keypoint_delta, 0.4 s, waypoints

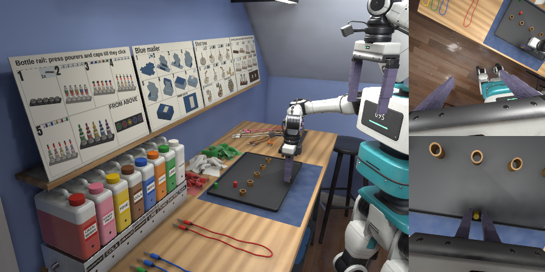R 370 642 1235, 0 100 0, 45 0 89, 25. L 456 210 855, 0 100 0, -12 0 99, 128. Base. Camera 1548, 0 34 94, 100 0 0

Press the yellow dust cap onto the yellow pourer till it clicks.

R500500500507500515492500485 L500500501 B500500500
